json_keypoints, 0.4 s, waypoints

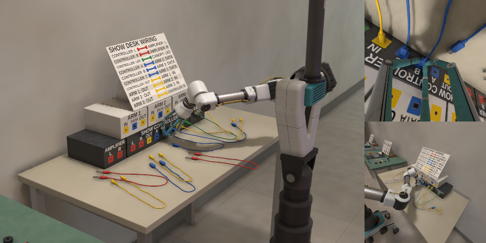R 738 -178 39, 58 5 -81, -10 100 0, 6, tips 0 -21 197, 3 2 198, -3 2 199. Base. Camera -625 1613 940, 54 -76 -35, -81 -58 1
{"arm": {"points": [668.5, -184.1, 136.1, 739.6, -190.4, 38.8, 737.1, -164.7, 38.8], "thumb": [0.0, -20.7, 197.3], "index": [3.0, 2.0, 198.5], "middle": [-3.2, 1.7, 199.4]}, "base": [0.0, 0.0, 0.000]}

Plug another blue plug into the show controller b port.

{"arm": {"points": [665.2, -184.2, 134.8, 739.2, -208.4, 38.2, 732.8, -145.8, 38.1], "thumb": [0.0, 6.7, 187.9], "index": [-33.3, -19.1, 177.1], "middle": [34.0, -19.5, 176.1]}, "base": [0.1, -0.1, 0.000]}
